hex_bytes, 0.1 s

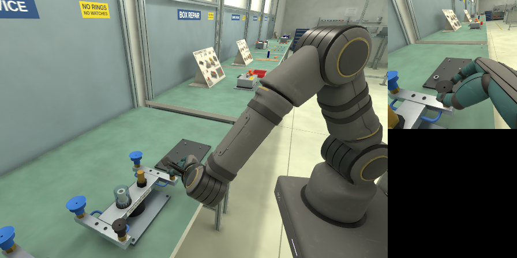R -57 384 462, -66 63 41, 48 -6 88, 9, tips 18 23 105, 14 52 105, 6 38 53. Base. Camera 1301, 0 48 88, 100 0 0

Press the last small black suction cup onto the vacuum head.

8048037FF7FF800814FFF800800800800800800800800800800800800
